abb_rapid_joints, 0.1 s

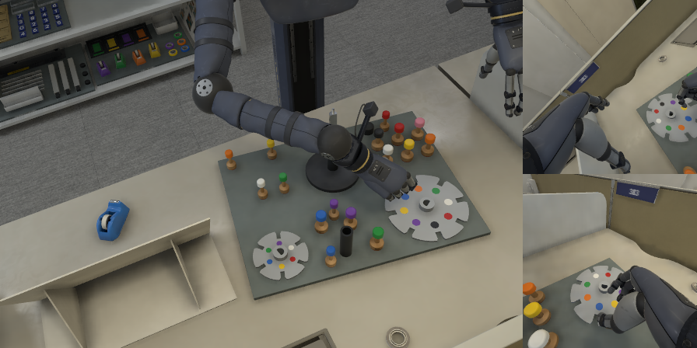R joints 58 18 -69 73 78 -48 15, 582 59 92, -30 40 -87, 81 58 0, 24, tips 15 20 125, 15 73 125, 6 43 74, -10 41 66, -22 39 59. L joints 61 46 -39 109 51 -97 41, 571 250 302, 0 0 -100, -100 0 0, 96, tips 15 12 123, 21 -106 124, 4 -106 125, -13 -107 122, -28 -104 102. Torso joints 681. Camera 1250 -313 1045, -63 6 -77, 21 97 -10
T_ROB_R: MoveAbsJ [57.7,18.4,-68.5,72.7,78.4,-47.5,15.0], vmax, fine, tool0;
T_ROB_R: g_MoveTo 23.6;
T_ROB_R: Set_thumb [15.1,19.6,124.8];
T_ROB_R: Set_index [15.3,73.2,124.9];
T_ROB_R: Set_middle [6.4,43.0,73.8];
T_ROB_R: Set_ring [-9.8,40.5,65.7];
T_ROB_R: Set_little [-21.7,39.3,59.1];
T_ROB_L: MoveAbsJ [61.4,46.4,-39.1,109.3,51.0,-96.8,40.9], vmax, fine, tool0;
T_ROB_L: g_MoveTo 96.0;
T_ROB_L: Set_thumb [15.0,12.0,123.1];
T_ROB_L: Set_index [21.1,-105.7,124.2];
T_ROB_L: Set_middle [4.0,-106.2,125.3];
T_ROB_L: Set_ring [-12.5,-106.9,121.5];
T_ROB_L: Set_little [-28.1,-104.4,102.2];
Set_torso [680.8];

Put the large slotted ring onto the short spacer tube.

T_ROB_R: MoveAbsJ [60.1,9.0,-68.9,58.8,81.7,-46.5,7.8], vmax, fine, tool0;
T_ROB_R: g_MoveTo 23.0;
T_ROB_R: Set_thumb [15.3,19.9,124.3];
T_ROB_R: Set_index [15.6,73.1,124.8];
T_ROB_R: Set_middle [6.4,43.1,73.5];
T_ROB_R: Set_ring [-9.8,40.7,65.7];
T_ROB_R: Set_little [-21.5,39.3,59.1];
T_ROB_L: MoveAbsJ [61.5,46.4,-39.1,109.3,51.1,-96.9,40.9], vmax, fine, tool0;
